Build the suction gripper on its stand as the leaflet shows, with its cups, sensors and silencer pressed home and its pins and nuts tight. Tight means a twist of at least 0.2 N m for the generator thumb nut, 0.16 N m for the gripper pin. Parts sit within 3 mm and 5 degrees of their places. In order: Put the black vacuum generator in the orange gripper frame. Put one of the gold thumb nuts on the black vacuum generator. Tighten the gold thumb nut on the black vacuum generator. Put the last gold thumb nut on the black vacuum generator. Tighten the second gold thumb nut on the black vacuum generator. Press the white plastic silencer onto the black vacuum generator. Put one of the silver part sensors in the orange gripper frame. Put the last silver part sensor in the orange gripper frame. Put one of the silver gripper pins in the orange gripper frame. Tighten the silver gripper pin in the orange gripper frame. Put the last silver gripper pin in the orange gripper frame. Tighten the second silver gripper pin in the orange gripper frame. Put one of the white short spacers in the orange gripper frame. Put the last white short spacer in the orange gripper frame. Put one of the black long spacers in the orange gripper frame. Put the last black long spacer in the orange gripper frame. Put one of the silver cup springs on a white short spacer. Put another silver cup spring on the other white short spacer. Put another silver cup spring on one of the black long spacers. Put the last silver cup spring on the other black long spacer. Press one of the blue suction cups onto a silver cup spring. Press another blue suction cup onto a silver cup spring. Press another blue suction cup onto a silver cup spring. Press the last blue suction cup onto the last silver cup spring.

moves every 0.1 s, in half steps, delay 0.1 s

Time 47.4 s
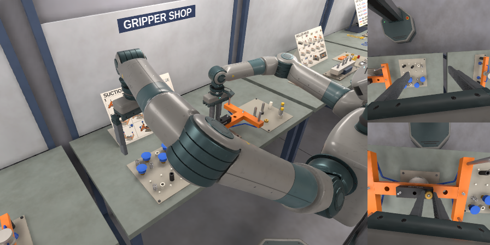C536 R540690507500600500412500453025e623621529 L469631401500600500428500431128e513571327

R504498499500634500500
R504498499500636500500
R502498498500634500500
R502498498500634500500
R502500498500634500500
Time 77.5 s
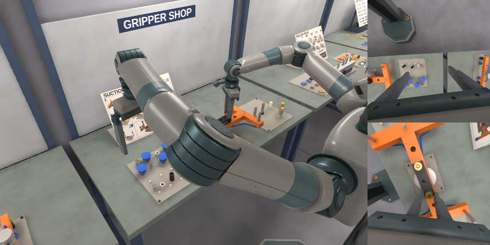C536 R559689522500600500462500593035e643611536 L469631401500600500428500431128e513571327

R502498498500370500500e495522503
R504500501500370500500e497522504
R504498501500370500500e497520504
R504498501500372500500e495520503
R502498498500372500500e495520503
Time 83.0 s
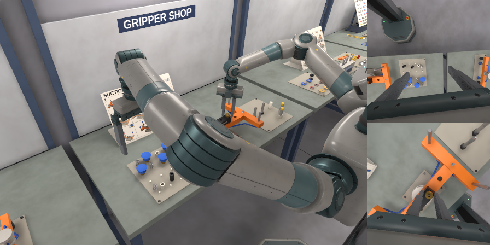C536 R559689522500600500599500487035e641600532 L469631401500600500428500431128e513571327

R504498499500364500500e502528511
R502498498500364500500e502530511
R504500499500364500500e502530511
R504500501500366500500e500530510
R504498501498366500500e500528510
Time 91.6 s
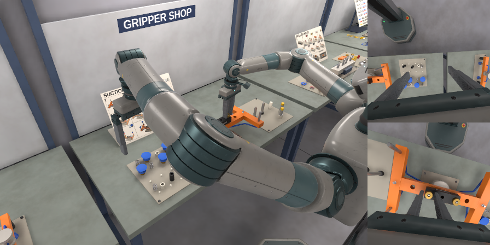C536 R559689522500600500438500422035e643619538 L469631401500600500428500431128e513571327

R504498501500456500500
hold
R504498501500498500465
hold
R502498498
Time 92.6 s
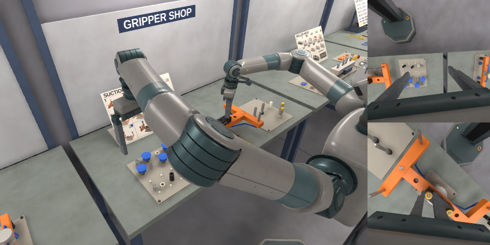C536 R559690522500600500458500409025e643620538 L469631401500600500428500431128e513572327

R502498500500632500500e496486497
R502496500500634500500e497482495
R502496500500634500500e497482495
R502496500500634500500e497486495
R502496500500636500500e497486495
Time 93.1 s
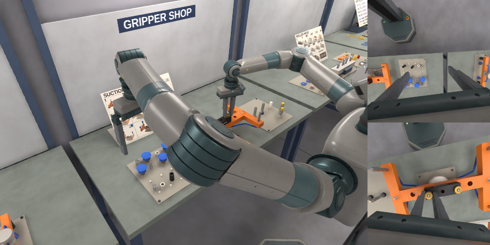C536 R559690522500600499403500477025e643617538 L469631401500600500428500431128e513572327

R502498500502636500500e495486495
R502498500502636500500e495484495
R502498500500634500500e495484495
R502498500500634500500
R502498500500634500500
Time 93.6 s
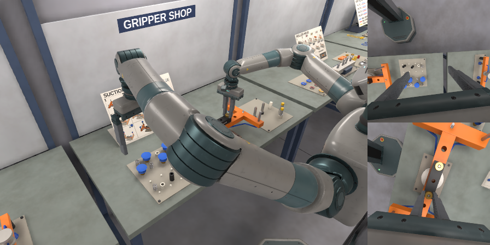C536 R559690522500600500431500573025e643613537 L469631401500600500428500431128e513571327

R504498501500636500500
R502498500500636500500e495480493
R502498500500636500500e494476491
R504498501500634500500
R504498501502634500500
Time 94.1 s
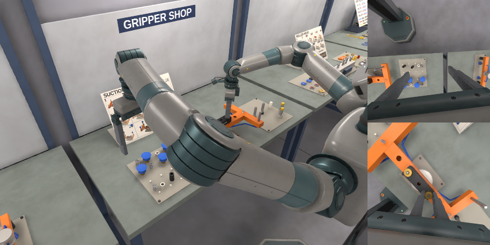C536 R559690522500600500528500596025e642609535 L469631401500600500428500431128e513571327

R504498499502634500500
R504498499500636500500
R504498499500636500500e490474488
R504498499500636500500e488472486
R504498499500634500500e489472484
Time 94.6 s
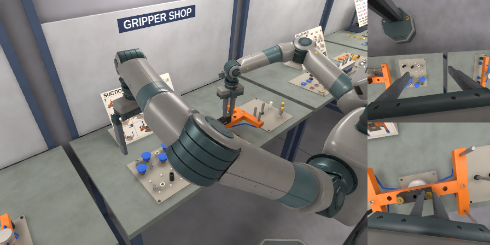C536 R559690522500600500597500524025e642604534 L469631401500600500428500431128e513571327

R504498499500634500500e489474484
R504498499500634500500e487474483
R504498499500628500500e486474485
R504498499500588500500
R504498499500544500500
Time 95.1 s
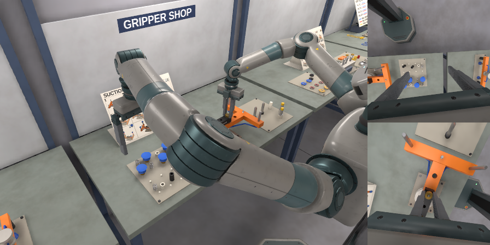C536 R559690522500600500571500429025e641597530 L469631401500600500428500431128e513571327

hold
hold
hold
R504498499500454500515
R502498498500408500510
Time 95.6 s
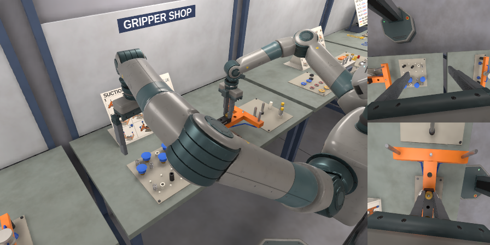C536 R559690522500600500556500417025e640595530 L469631401500600500428500431128e513571327

R502498498500374500500
R502498498500364500500
R504500499500364500500
R502500500500366500500e500530510
R502500500500366500500e499528508
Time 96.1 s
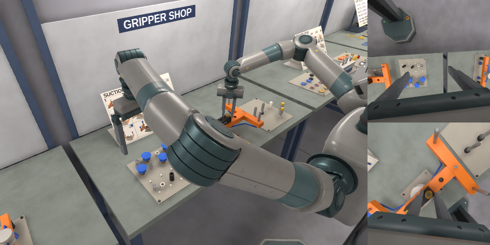C536 R559690522500600500600500498035e642603533 L469631401500600500428500431128e513571327

R502498500500364500500e499528508
R502498500500364500500e498528510
R502496500500366500500e501526508
R504498501500366500500e501528508
R504498501500366500500e501528508
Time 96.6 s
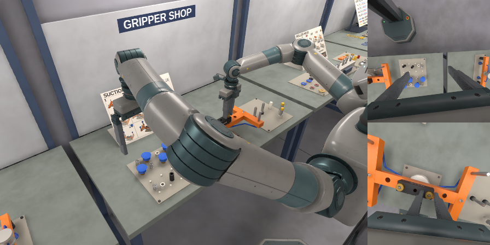C536 R559690522500600500561500579035e642607535 L469631401500600500428500431128e513571327

R504498501500364500500e501526508
R504498501500364500500e499524506
R504498499500366500500e497522504
R502500498498366500500e497522504
R502498498500366500500
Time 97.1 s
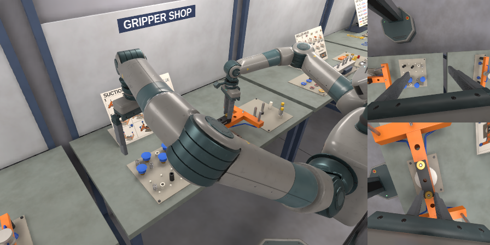C536 R559690522500600500462500592035e643612536 L469631401500600500428500431128e513571327

R502498500500364500500
R502500498500364500500
R502500498500366500500
R502498500500366500500e496516501
R504500501500366500500e496514501
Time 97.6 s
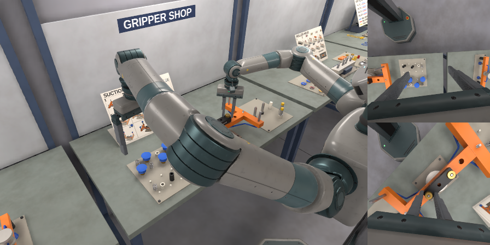C536 R559690522500600500401500514035e643617537 L469631401500600500428500431128e513571327

R504500501500366500500e496514501
R504498501500366500500e496516501
R502498500500364500500e494516501
R502498500500372500500e494514501
R502498500500412500500
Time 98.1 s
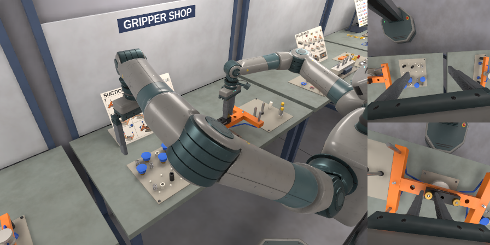C536 R559690522500600500438500422035e643619538 L469631401500600500428500431128e513571327

R502498498500456500500
hold
R504498499500498500465
R504498501
R502498498500500500500
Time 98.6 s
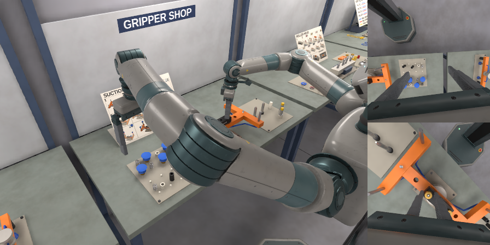C536 R559690522500600500473500404025e643620538 L469631401500600500428500431128e513571327

hold
R502498498500508500500
R504498499500546500500
R504498499500590500500
R504498499500620500500
R504498499500632500500e497488495
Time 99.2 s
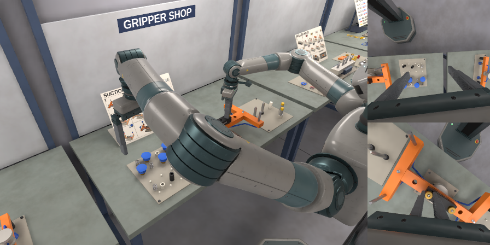C536 R559690522500600500450500413025e643620538 L469631401500600500428500431128e513571327

R504498499500634500500e497484495
R504498499500636500500e497484495
R504498499500634500500e496486497
R502500498500634500500e495488495
R502498498500634500500e495488495
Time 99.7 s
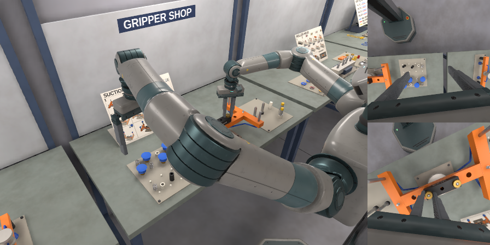C536 R559690522500600500400500508025e643616537 L469631401500600500428500431128e513571327

R502498498500636500500e495486495
R502498498500636500500e495484495
R502498498500636500500
R502498498500634500500
R502498498500634500500
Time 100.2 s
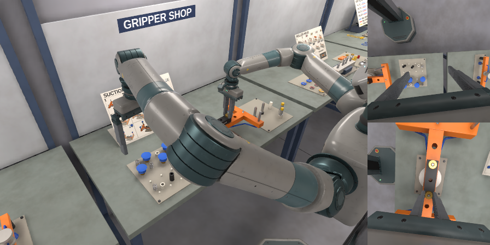C536 R559690522500600500457500590025e643612537 L469631401500600500428500431128e513571327

R502498498500634500500e493480493
R502498498500636500500e494478491
R502498498500636500500e494478491
R502498500500636500500e494480491
R502498500500634500500
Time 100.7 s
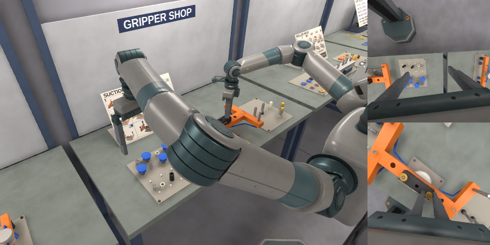C536 R559690522500600500547500588025e642608535 L469631401500600500428500431128e513571327

R502498500500634500500
R502498500500634500500
R502498500500636500500
R502498500500636500500e488472486
R502498500500636500500
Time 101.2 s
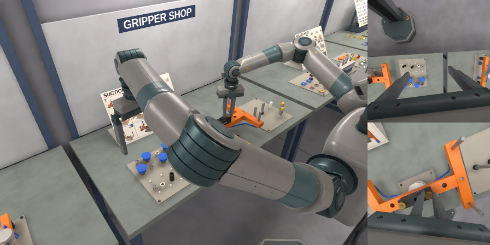C536 R559690522500600500600500504025e642603533 L469631401500600500428500431128e513571327

R502498500500634500500
R502498498500626500500
R502498498500588498500
R502498498500546498500
hold
